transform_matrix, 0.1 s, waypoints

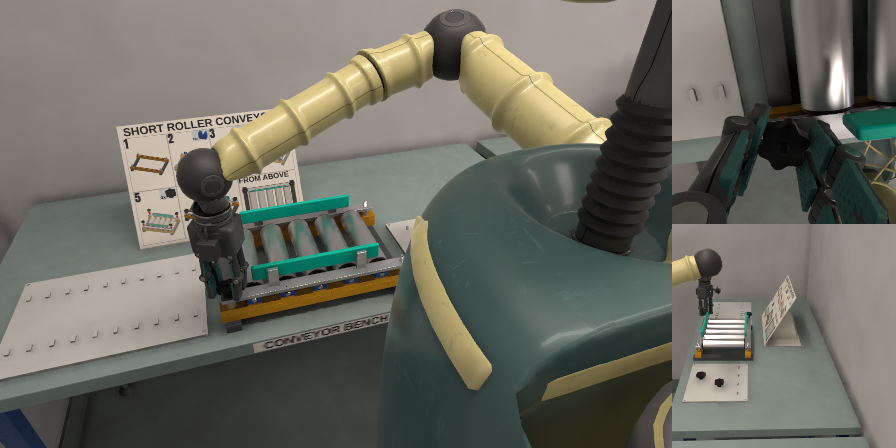R 509 293 96, 0 0 -100, -44 -90 0, 36. Base. Camera -157 282 659, 79 -24 -56, -31 -95 -2
matrix: 0.898 -0.439 0.004 0.509 -0.439 -0.898 0.002 0.293 0.003 -0.004 -1.000 0.096; gripper: 0.036
base: 0.000 0.000 0.000

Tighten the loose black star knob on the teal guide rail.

matrix: 0.446 -0.895 -0.001 0.509 -0.895 -0.446 0.006 0.293 -0.006 -0.001 -1.000 0.095; gripper: 0.026
base: 0.000 0.000 0.001
